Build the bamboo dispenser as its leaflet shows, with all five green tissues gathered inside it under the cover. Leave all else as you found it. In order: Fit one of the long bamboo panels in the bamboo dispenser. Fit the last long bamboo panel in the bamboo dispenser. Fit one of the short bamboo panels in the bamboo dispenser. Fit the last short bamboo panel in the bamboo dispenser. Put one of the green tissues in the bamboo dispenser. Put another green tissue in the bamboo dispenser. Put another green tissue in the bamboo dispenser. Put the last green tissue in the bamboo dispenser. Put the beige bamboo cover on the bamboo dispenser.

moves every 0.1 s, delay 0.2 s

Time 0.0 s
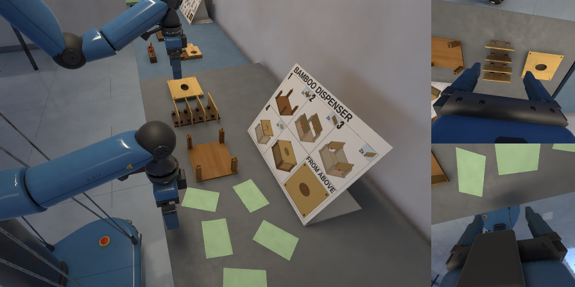C543 R473640339500600500523500403094e400584306 L465612462500600500477500597094e398576425

hold
B502500501
B507499503
B513498507
B520498510
B525498513
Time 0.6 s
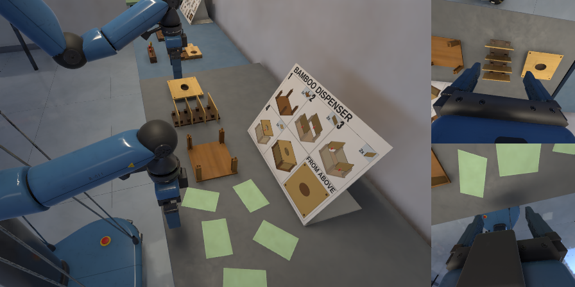C543 R474640340500600500523500403094e402584306 L466611463500600500476500597094e399576425

B529497515
B532496516
B533496516
B532497517
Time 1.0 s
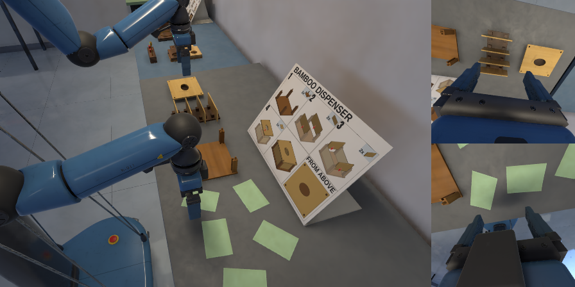C543 R487640346500600500527500404094e413584309 L473612469500600500472500596094e407576428

B531497516
B528497514
B524497512
B518498510
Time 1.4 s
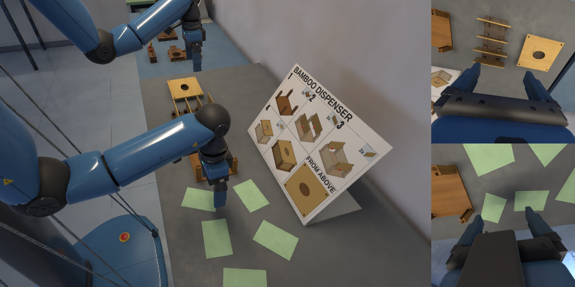C543 R501640355500600500532500405094e430584314 L481612477500600500468500595094e417576432

B512499507
B505500503
hold
hold
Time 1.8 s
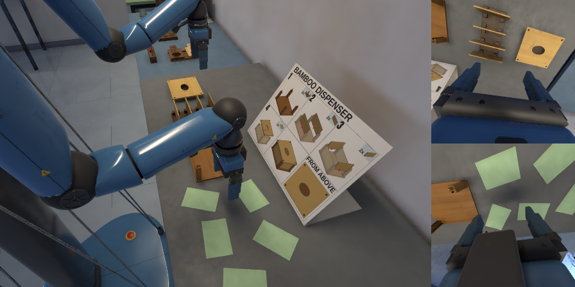C543 R508641360500600500535500406094e439584317 L485612481500600500465500594094e423576435

hold
hold
hold
R505500496500498500460 L502502499500503500460
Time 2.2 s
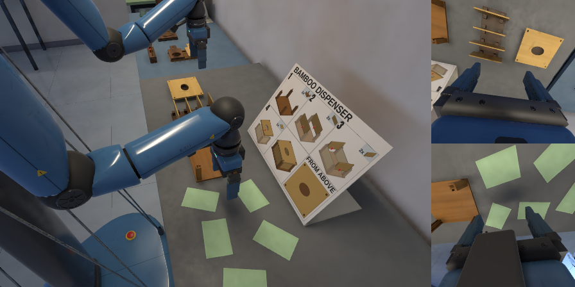C543 R507640359500600500535500406094e439584317 L484611481500600500465500594094e423576435

R509499492500494500460 L502503498500507500460
R516499486500490500460 L502505497500511500460
R522499480500487500500 L503507496500514500500
R528499475500484500500 L504509495500516500500
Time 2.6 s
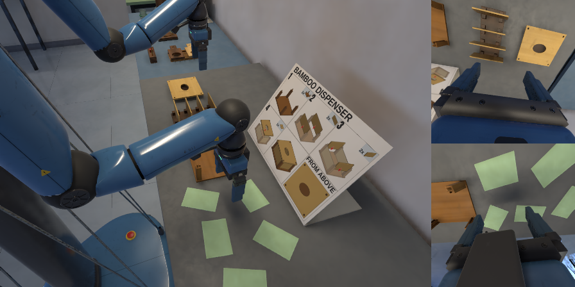C543 R510640357500600500541500409094e440584317 L485613480500600500472500596094e423576435

R532499473500482500500 L506510495500517500460
R533498472499482500500 L506510495500518500460
R532498472499482499500 L505510496500518500471
R532499473500482499500 L505509496500517500500
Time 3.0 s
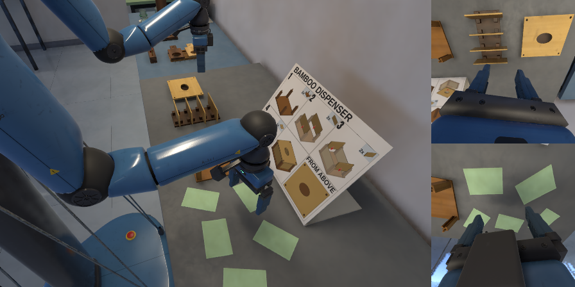C543 R523640346499600501562501422094e447582318 L487617478500600500497500600054e423576434

R530501474500483499460 L504509495500517500500
R526507477499485500460 L505509495500518500500
R520514482499488500472 L505509495500518500500
R512521490500493499500 L505509495500517499500
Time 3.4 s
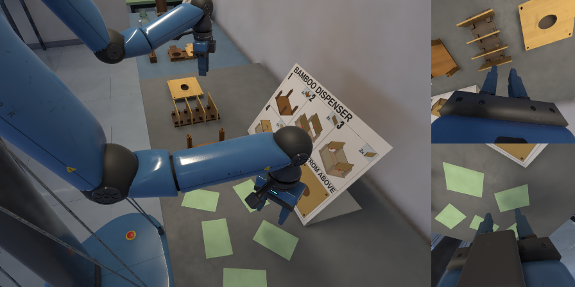C543 R537640334500600500581500441042e458580317 L489621476500600500524500597026e424576433

R505525495500497499500 L505510495500517499500
R501523498 L504510496500518500500
R500518500 L504509496500518500500
R500509501 L505509495500517500500
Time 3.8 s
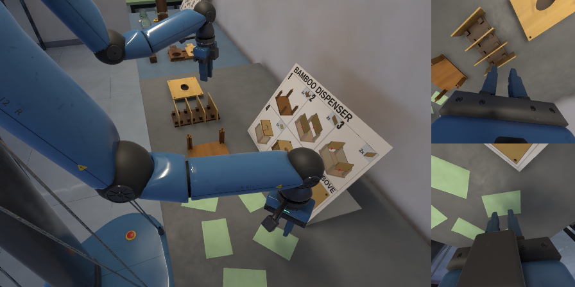C543 R542650330500600500586500449022e464578317 L492626474500600500550500587026e424576432

R500502500 L506509495500517500500
L505509495500518500500
L505509496500518500500
L505509496500517500500
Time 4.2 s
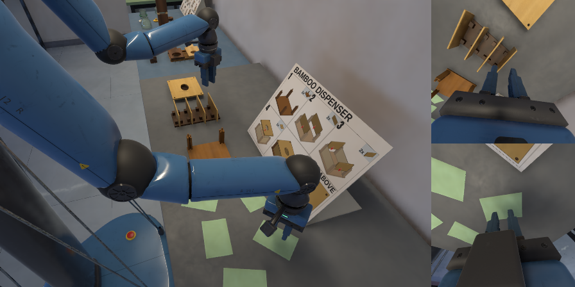C543 R542654330500600500586500449022e465577317 L494630472500600500571500570026e425576432

L505509495500517499500
L504510495500517500500
L505512495500517500500
L504514496500515500500
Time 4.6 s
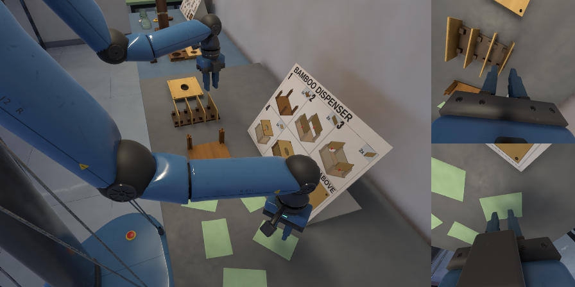C543 R542654330500600500586500449022e465577317 L496634470500600500587500549026e426576431

L503517497500511500500
L502516499500506499500
L500513499
L499508500
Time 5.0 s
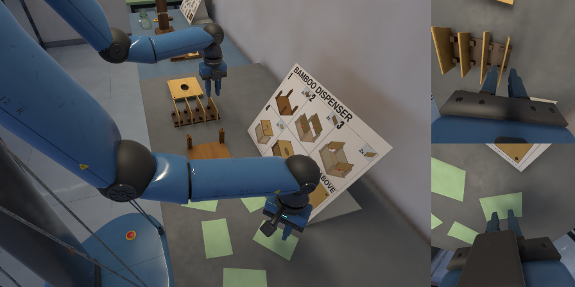C543 R542654330500600500586500449022e465577317 L498641469499600500595501530026e428575431

L500502500500500500500
L500499500
hold
hold
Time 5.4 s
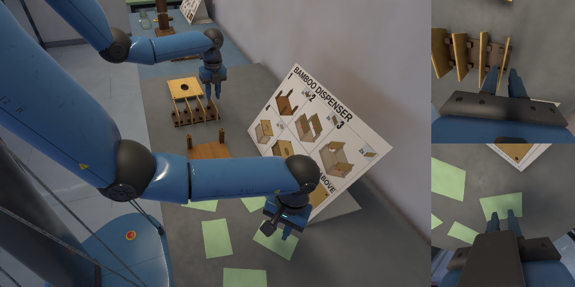C543 R542654330500600500586500449022e465577317 L498644469500600500596500529026e428575431

hold
L500504500
L499509499
L499512499
L500514500
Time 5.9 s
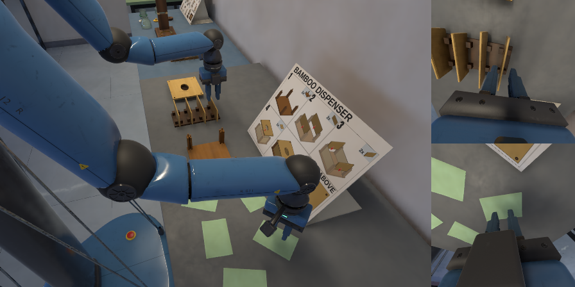C543 R542654330500600500586500449022e465577317 L498645468500600500596500529026e428575431

L500513500
L500509500
L500505500
hold
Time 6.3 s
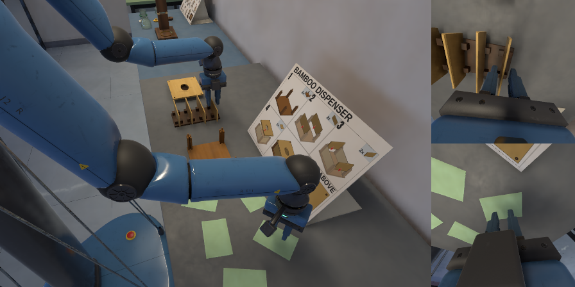C543 R542654330500600500586500449022e465577317 L498651468500600500596500529026e429574432

hold
L499499499500500500474
hold
L500500500
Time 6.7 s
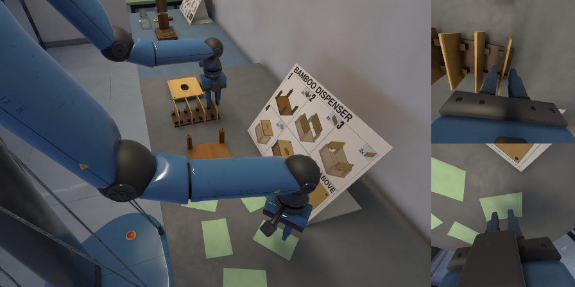C543 R542654330500600500586500449022e465577317 L498652468500600500596500529026e429574432

hold
hold
hold
L500498500
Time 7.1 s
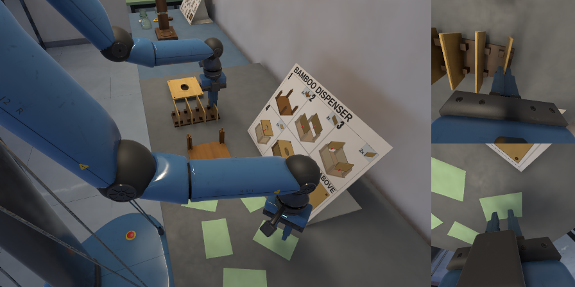C543 R542654330500600500586500449022e465577317 L498652468500600500596500529004e429574432

L500492500
L500484500
L500474500
L500466499
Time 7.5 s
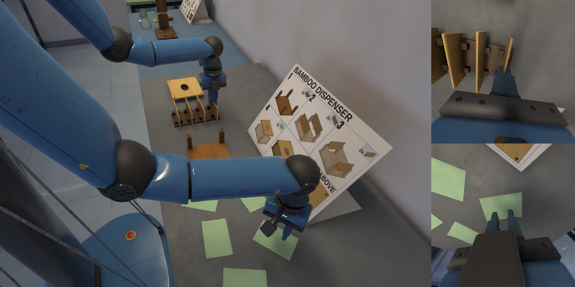C543 R542654330500600500586500449022e465577317 L498650468500600500596500529004e429574432

L501467494
L502473487
L505480474
L508486461
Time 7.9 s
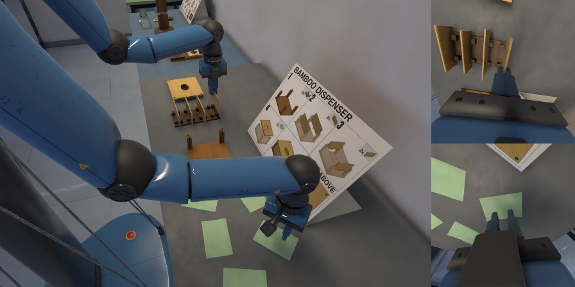C543 R542654330500600500586500449022e465577317 L498636467500600500596500529004e427575430

R500500500 L510492454500501500500
L510497451
L510498451
L510498451
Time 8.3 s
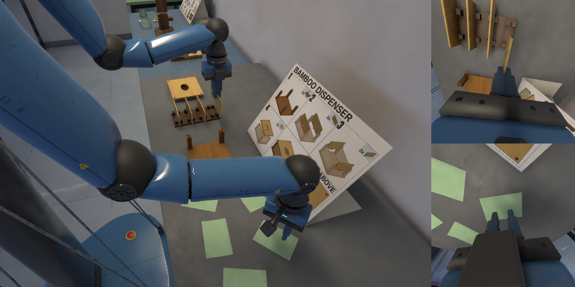C543 R542654330500600500586500449022e465577317 L502631449500600500596500529004e426577425

L510498451
L510498451499501500500
L511498452
L510499455
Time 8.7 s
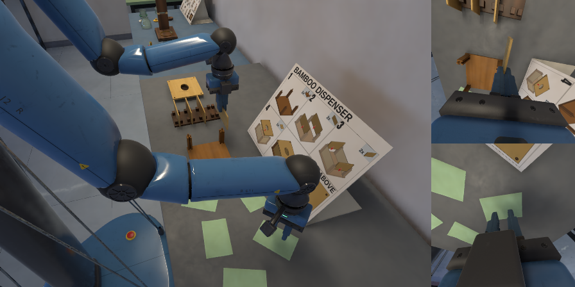C543 R542654330500600500586500449022e465577317 L506630427500600500596500528004e427577418

L508500463
L505502473
L504504482500501500500
L502506490
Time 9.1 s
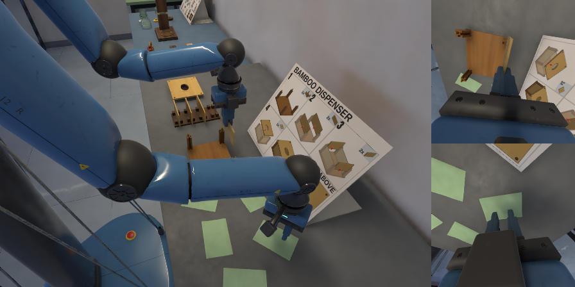C543 R542654330500600500586500449022e465577317 L511630409500600500596500528004e430576412

L501505495
L500504499
L500503500
L499502500
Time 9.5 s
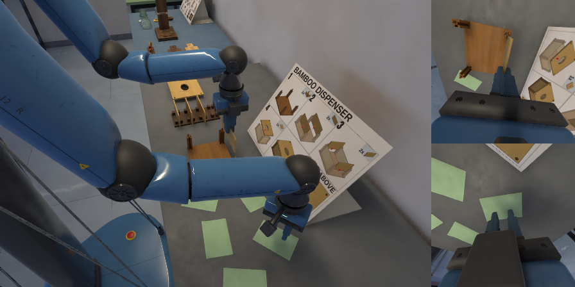C543 R542654330500600500586500449022e465577317 L511633405500600500596500527004e432575410

L499501500
hold
hold
L500503500
L500507500
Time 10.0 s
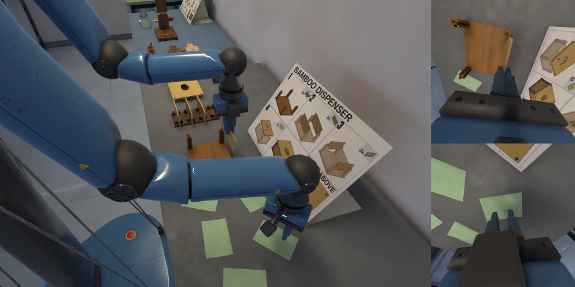C543 R542654330500600500586500449022e465577317 L511633405500600500596500527004e432575410

L499508499
L499507499
L500507500
L500507500
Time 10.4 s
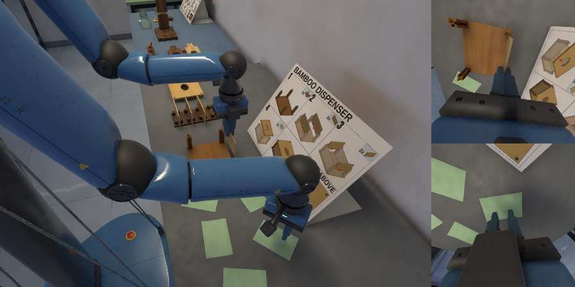C543 R542654330500600500586500449022e465577317 L511636405500600500596500527004e432575410

L500509500
L500513500499500499500
L500519500
L500523500
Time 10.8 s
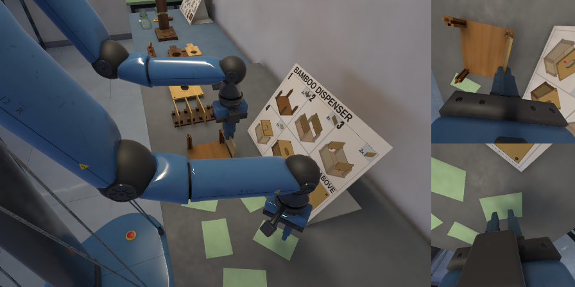C543 R542654330500600500586500449022e465577317 L511640405500600500596500527004e432575410

L500521500
L500516500
L500511500
L500508500
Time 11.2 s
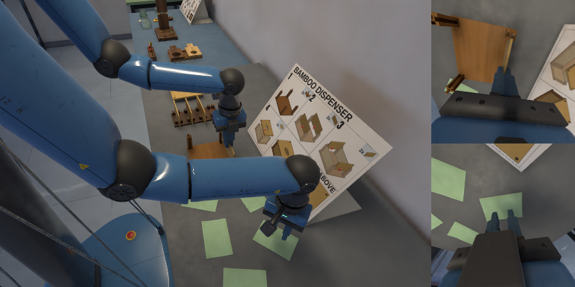C543 R542654330500600500586500449022e465577317 L511649405500600499596500527004e433575410

hold
hold
L499503500500500500500
hold
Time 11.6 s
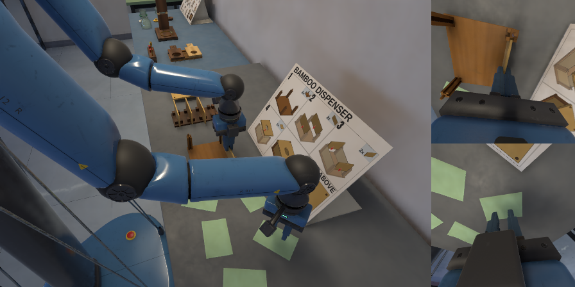C543 R541654330500600500586500449022e465577317 L511652405500600499596500527004e434574410

L499503500500500500515
L499503500500500500510
hold
hold
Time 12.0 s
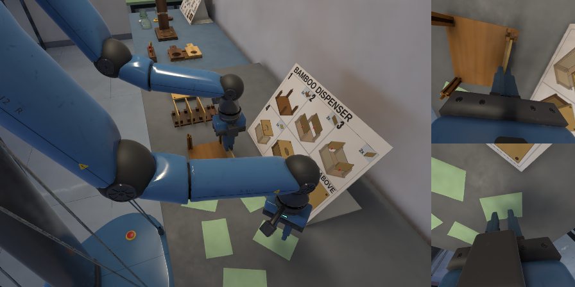C543 R541654330500600500586500449022e465577317 L511652405501600500596500527004e434574410

hold
hold
L500497500
L500491500
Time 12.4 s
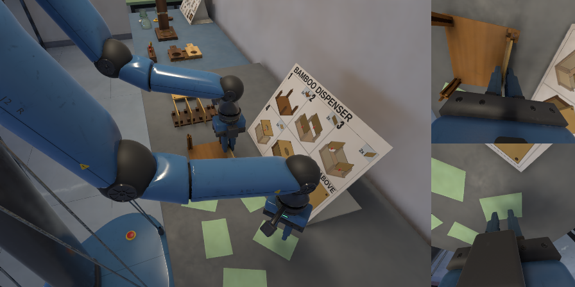C543 R542654330500600500586500449022e465577317 L511653405500600499596500527014e433575410

L500483500
L499472501
L498464503500500501512
L494468514
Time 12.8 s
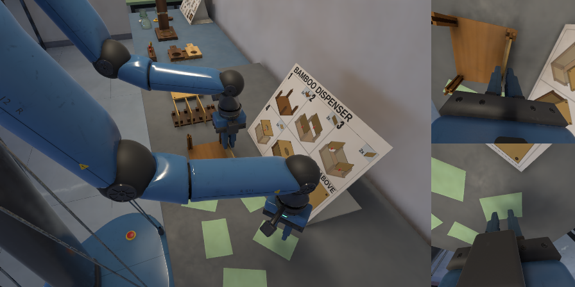C543 R542654330500600500586500449022e465577317 L511647405501600500596499527014e433575410

L489476526
L484487537
L480496545500499500500
L479501548
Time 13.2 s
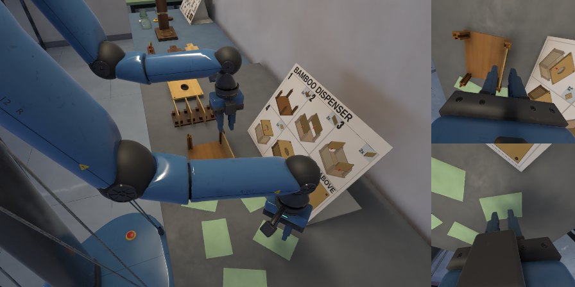C543 R542654330500600500586500449022e465577317 L508635413500600499596500527026e429577412

L480503549
L480504548
L479504548501499501500
L479504548
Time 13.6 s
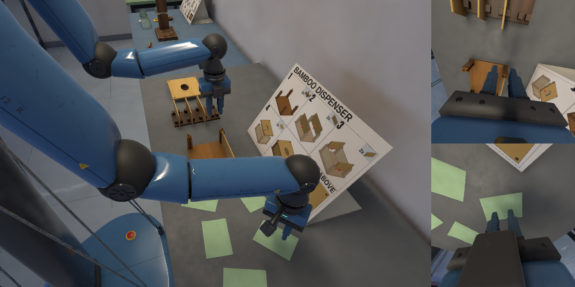C543 R542654330500600500586500449022e465577317 L499635434501600499596500528026e421579418

L481503547
L483505540
L486507533
L490508524
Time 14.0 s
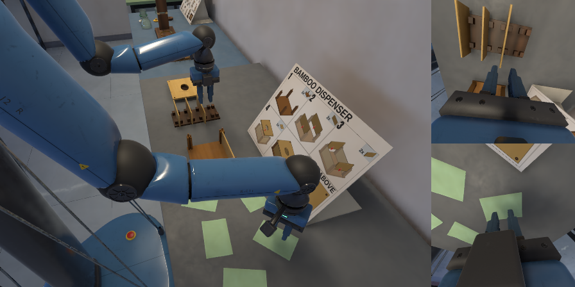C543 R542654330500600500586500449022e465577317 L490637455500600499596500529026e417580423

L493510516501499500500
L496512509
L498512504
L500507501
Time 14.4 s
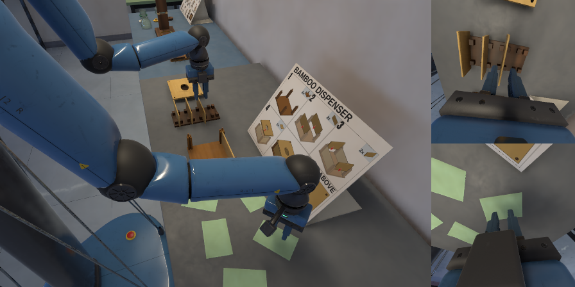C543 R542654330500600500586500449022e465577317 L486641464500600500596500530026e416580426

hold
hold
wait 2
L500504499
L499509499
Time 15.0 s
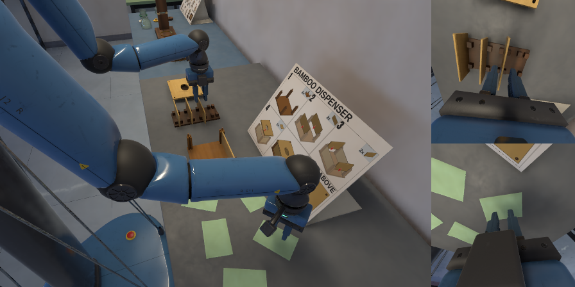C543 R542654330500600500586500449022e465577317 L486644465500600500596500530026e416580426

L499513500
L500514500
L500512500
L500509500
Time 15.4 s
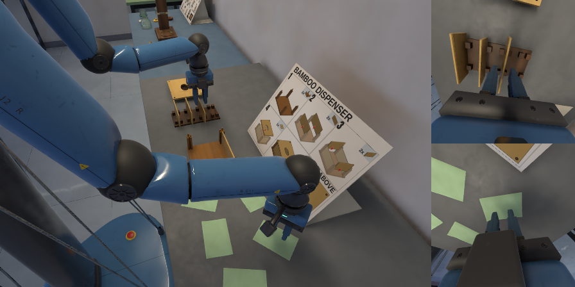C543 R542654330500600500586500449022e465577317 L486648465500600500596500530026e417580426

L500505500
hold
hold
L499500500500500500474
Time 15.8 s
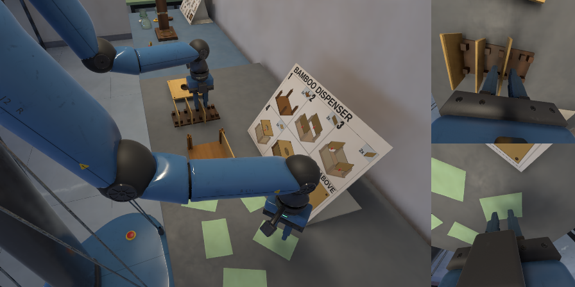C543 R542654330500600500586500449022e465577317 L486652465500600500596500530026e417580426

hold
hold
hold
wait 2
L500498499
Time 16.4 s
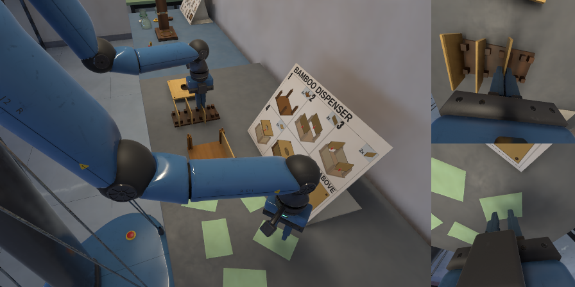C543 R542654330500600500586500449022e465577317 L486652465500600500596500530005e417580426

L500492500
L500483500
L500472500
L500465499
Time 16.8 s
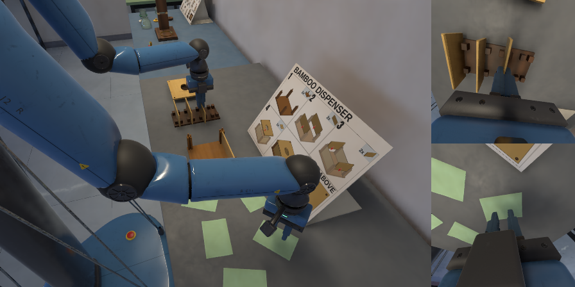C543 R542654330500600500586500449022e465577317 L486651465500600500596500530004e417580426

L500467493
L499473485
L498481470499501500500
L498488457
